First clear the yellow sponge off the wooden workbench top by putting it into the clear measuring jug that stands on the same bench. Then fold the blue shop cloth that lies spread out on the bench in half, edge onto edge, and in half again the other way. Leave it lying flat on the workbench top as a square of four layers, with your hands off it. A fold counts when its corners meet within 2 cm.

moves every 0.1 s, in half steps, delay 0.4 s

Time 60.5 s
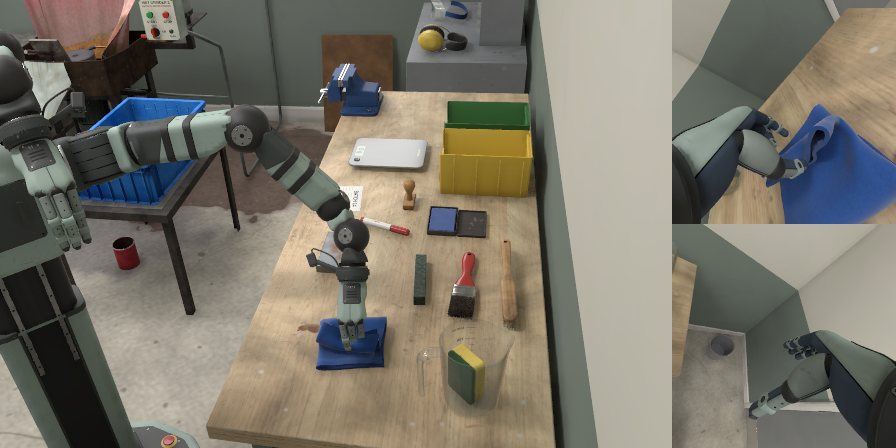C534 R400625437500600500554500416081t513490603i518589604m503590605r489590602e321588468 L489736488500600500507500600026t513487605i513434605m505463562r492466555e447641533

L493470465
L495450474
L495446483
L494456489
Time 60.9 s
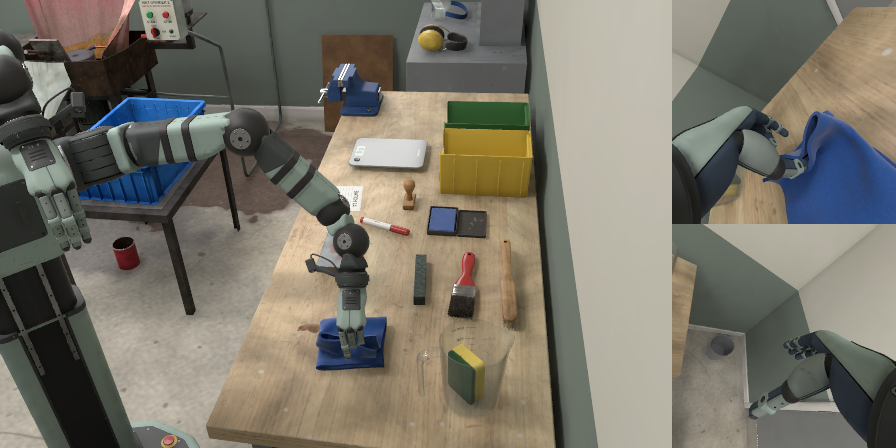C534 R400625437500600500554500416081t513490603i518589604m503590605r489590602e321588468 L489736482500600500507500600026t513487605i513434605m505463562r492466555e447642530

L495474495
hold
hold
hold
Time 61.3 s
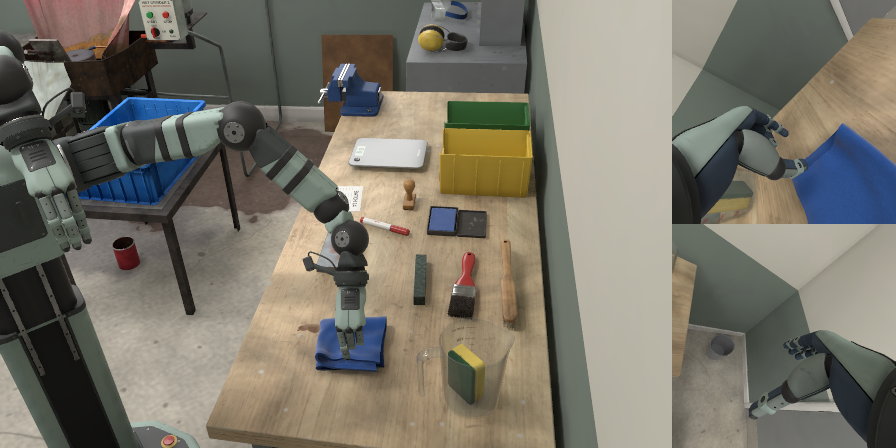C534 R400625437500600500554500416081t513490603i518589604m503590605r489590602e321588468 L488728475500600500507500600026t513487605i513434605m505463562r492466556e445636527

hold
hold
L504510487
L513524471
